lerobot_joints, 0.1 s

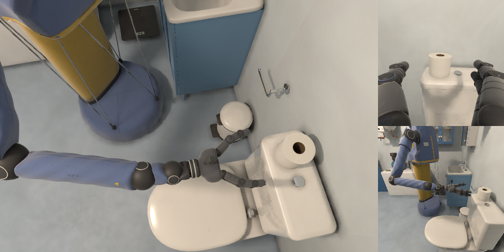R joints 17 38 -32 99 -13 6 130, 870 -122 906, 71 70 -1, 70 -71 -1, 152, tips 0 -88 177, 15 87 178, -15 87 178. Torso joints 756. Camera 807 -407 1791, -18 28 -94, 83 55 1
{"j1.pos": 16.7, "j2.pos": 37.7, "j3.pos": -32.4, "j4.pos": 98.7, "j5.pos": -12.7, "j6.pos": 6.5, "j7.pos": 130.4, "grip.pos": 100, "thumb_x.pos": 0.0, "thumb_y.pos": -88.1, "thumb_z.pos": 176.6, "index_x.pos": 15.2, "index_y.pos": 86.8, "index_z.pos": 178.2, "middle_x.pos": -15.2, "middle_y.pos": 86.8, "middle_z.pos": 178.1, "t1.pos": 755.7}

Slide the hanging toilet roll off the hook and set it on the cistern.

{"j1.pos": 16.1, "j2.pos": 38.4, "j3.pos": -31.9, "j4.pos": 99.6, "j5.pos": -12.8, "j6.pos": 6.8, "j7.pos": 130.9, "grip.pos": 100, "thumb_x.pos": 0.0, "thumb_y.pos": -88.0, "thumb_z.pos": 176.7, "index_x.pos": 15.2, "index_y.pos": 86.8, "index_z.pos": 178.5, "middle_x.pos": -15.2, "middle_y.pos": 87.0, "middle_z.pos": 178.3, "t1.pos": 755.6}
